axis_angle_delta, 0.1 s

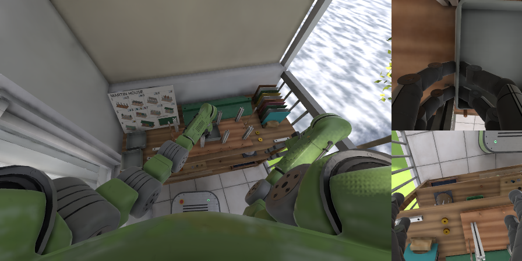R 296 -441 263, 0 0 -100, 0 100 0, 126, tips 18 -74 147, 18 74 147, -18 74 147, -18 -74 147. L 519 -74 77, -2 6 -100, 14 -99 -7, 0, tips 18 6 146, 18 -7 146, -18 -6 146, -18 6 146. Base. Camera 100 -6 870, 50 -2 -86, -5 -100 0

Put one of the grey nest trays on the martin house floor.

right position: 0.0 0.0 0.0; rotation: -0.48 -0.88 0.05 0.1
left position: 0.0 -0.1 -1.9; rotation: -0.61 -0.79 -0.02 0.7; thumb: 0.0 -2.3 -1.3; index: 0.0 3.1 -2.0; middle: 0.0 3.2 -2.1; ring: 0.0 -3.2 -2.1
